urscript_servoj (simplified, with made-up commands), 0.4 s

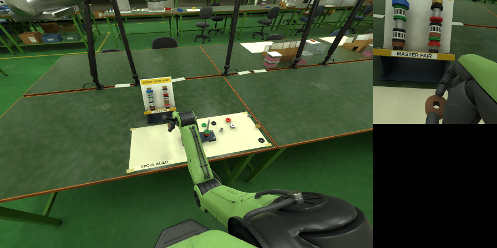R joints 23 -5 97 -75 33, 626 -93 96, 19 40 -90, 91 -40 1, 16, tips 17 25 107, 18 67 108, 6 44 67, -10 41 59. Torso joints 649. Base. Head -18 48. Camera 125 -25 663, 64 -21 -74, -31 -95 0
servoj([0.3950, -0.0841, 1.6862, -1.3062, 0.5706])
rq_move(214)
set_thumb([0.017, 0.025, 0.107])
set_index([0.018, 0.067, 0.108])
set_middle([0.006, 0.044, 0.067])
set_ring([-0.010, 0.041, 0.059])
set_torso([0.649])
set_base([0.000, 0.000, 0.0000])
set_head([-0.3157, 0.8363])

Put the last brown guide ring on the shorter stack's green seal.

servoj([0.4435, 0.0117, 1.9088, -1.5771, 0.6962])
rq_move(253)
set_thumb([0.018, 0.034, 0.104])
set_index([0.019, 0.057, 0.104])
set_middle([0.006, 0.044, 0.063])
set_ring([-0.010, 0.042, 0.057])
set_base([0.000, 0.000, 0.0002])
set_head([-0.3135, 0.8344])
